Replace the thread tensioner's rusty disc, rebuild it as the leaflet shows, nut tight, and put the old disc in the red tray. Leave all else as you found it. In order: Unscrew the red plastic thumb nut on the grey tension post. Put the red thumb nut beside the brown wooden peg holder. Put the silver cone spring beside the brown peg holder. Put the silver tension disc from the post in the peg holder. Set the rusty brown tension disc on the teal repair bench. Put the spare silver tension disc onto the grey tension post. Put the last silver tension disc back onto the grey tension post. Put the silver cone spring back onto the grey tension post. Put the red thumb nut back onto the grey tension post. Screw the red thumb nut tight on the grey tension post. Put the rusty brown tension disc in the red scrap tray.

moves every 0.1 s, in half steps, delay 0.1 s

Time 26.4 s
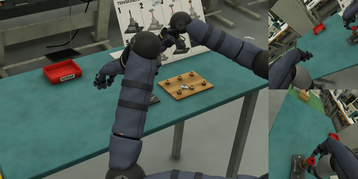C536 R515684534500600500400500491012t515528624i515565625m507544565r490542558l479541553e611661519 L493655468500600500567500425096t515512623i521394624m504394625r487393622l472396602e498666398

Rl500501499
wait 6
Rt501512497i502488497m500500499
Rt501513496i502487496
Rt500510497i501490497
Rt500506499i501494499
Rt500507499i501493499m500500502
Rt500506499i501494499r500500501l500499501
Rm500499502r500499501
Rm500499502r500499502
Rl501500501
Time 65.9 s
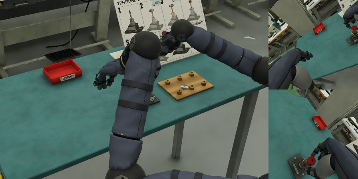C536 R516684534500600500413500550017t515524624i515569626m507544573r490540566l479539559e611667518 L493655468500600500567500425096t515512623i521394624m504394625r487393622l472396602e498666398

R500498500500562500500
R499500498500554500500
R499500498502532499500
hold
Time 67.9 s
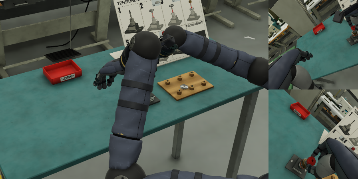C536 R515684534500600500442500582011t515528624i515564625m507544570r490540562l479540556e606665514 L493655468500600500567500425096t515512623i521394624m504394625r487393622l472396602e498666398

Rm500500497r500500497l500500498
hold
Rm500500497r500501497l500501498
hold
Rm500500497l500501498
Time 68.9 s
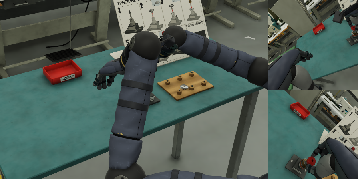C536 R515684534500600500442500581011t515529624i515564625m507545563r490542556l478542551e606665514 L493655468500600500567500425096t515512623i521394624m504394625r487393622l472396602e498666398

R502498499498450501500
R502498499500440500500
R500498500500440500500
R500498500500440500500
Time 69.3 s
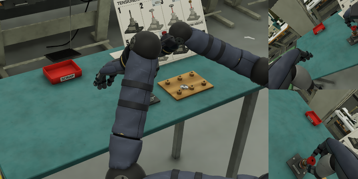C536 R515684534500600500416500555011t515529624i515564625m507545562r490543556l478542551e610667517 L493655468500600500566500425096t515512623i521394624m504394625r487393622l472396602e498666398

R500498500500438500500
R501498502498438501500
R503498500498440501500
R502498499501446502500
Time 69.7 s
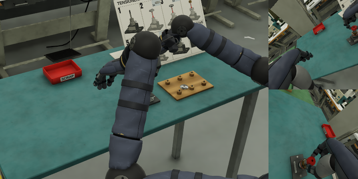C536 R515684534500600499401500512011t516529624i515564625m507545562r490543556l478542551e611667518 L493655468500600500567500425096t515512623i521394624m504394625r487393622l472396602e498666398

R500498500501466502500
hold
hold
R500500500
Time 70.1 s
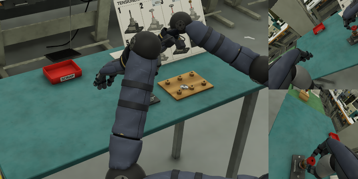C536 R515684534500600500400500491011t516528624i515564625m507545562r490543556l478542551e609665516 L493655468500600500567500425096t515512623i521394624m504394625r487393622l472396602e498666398

hold
R500498500
hold
R502496499
hold
R500500500
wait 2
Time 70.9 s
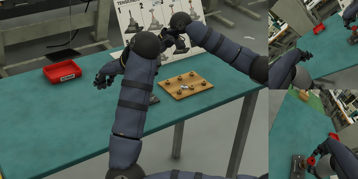C536 R515684534500600500400500491011t516528624i515564625m507545562r490543556l478542551e609665517 L493655468500600500567500425096t515512623i521394624m504394625r487393622l472396602e498666398

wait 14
Rt500508498i501491498
Rt500502500i500498500
Rt500499500i500501500
Rt500498500i500502500
Rt500497500i500503500
hold
Rm500500501r500499501l500500501
Rm500499505r500498504l501498503
Ri500501500m500498507r500499503l500499503
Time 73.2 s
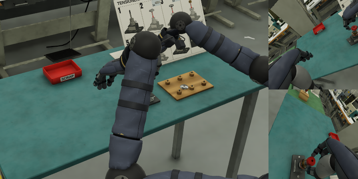C536 R515684534500600500400500491017t516525625i515568626m507545563r490543556l478542551e609665517 L493655468500600500567500425096t515512623i521394624m504394625r487393622l472396602e498666398

Rm499498508r500499506l501498505
Rt499500500m499498504l500499503
Rm500500503r500500502l500500503
Rm500500502r500500502l500500502
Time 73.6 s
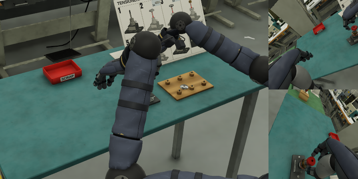C536 R515684534500600500400500491017t515524625i515569626m506542571r490541562l478539556e609665517 L493655468500600500567500425096t515512623i521394624m504394625r487393622l472396602e498666398

Rr500500502
Rm500501502l501500501
Rt500506500i500493500r500499502l501500502
hold
Rt500506500i500493500
Rt500503499i500496499
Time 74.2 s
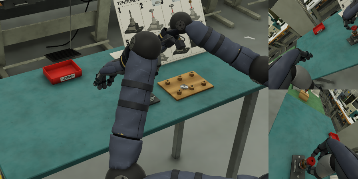C536 R515684534500600500400500491012t515527625i515565626m507543574r490540566l479539560e609665517 L493655468500600500567500425096t515512623i521394624m504394625r487393622l472396602e498666398

Rt501508498i502491498m500500499r500500499l500500499
Rt501513496i502487496m500500497r500500497l500500497
Rt501515496i502485495l501500497
Rt501514496m500500497r500500497
Rm500500497r500500497l501501498
Rm500500497l500500498
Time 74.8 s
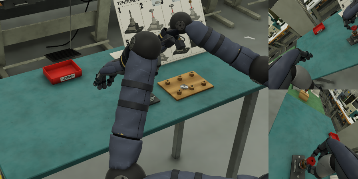C536 R515684534500600500400500491011t515528625i515564626m507544570r490540562l479539557e609665517 L493655468500600500567500425096t515512623i521394624m504394625r487393622l472396602e498666398

Rm500500497r500500497l500500498
Rm500500497l500500498
Rm500500497r500501497l500501498
hold
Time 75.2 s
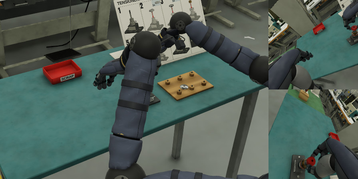C536 R515684534500600500400500491011t515528625i515564626m507544567r490540559l479540554e609665517 L493655468500600500567500425096t515512623i521394624m504394625r487393622l472396602e498666398

Rm500500497l500501498
Rm500501498r500501498l500501498
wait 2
Rt501509498i502491498
Rt500502500i500498500
Rt500499500i500501500r500500501
Rt500498500i500502500
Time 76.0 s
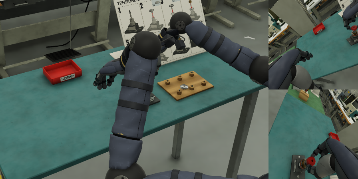C536 R515684534500600500400500491013t515527625i515565626m507545563r490541556l478542551e609665517 L493655468500600500567500425096t515512623i521394624m504394625r487393622l472396602e498666398

Rt500497500i500503500
hold
Ri500502500m500499502r500499501l500499501
Rt500500499i500501499m500499505r500498503
Rm500499507r500499506l501498505
Rt500501500m499500506l501499504
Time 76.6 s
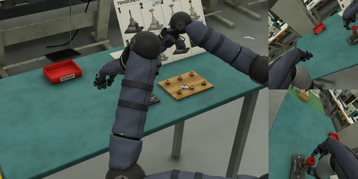C536 R515684534500600500400500491017t515524625i515568626m507544566r491540558l478541552e609665517 L493655468500600500567500425096t515512623i521394624m504394625r487393622l472396602e498666398

Rm499500505
Ri500499500m500500502r500500502l500500502
Rm500500502r500500502
Rm500500502l500500502
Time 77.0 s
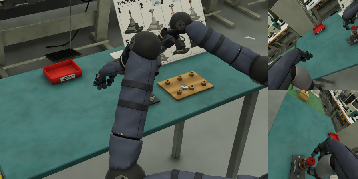C536 R515684534500600500400500491016t515525625i515568625m506543572r491540564l479539557e609665517 L493655468500600500567500425096t515512623i521394624m504394625r487393622l472396602e498666398

Rr499500502l500500502
R500500500500508500500
R500500500500530500500
R500500500500552500500
R500500500500560500500
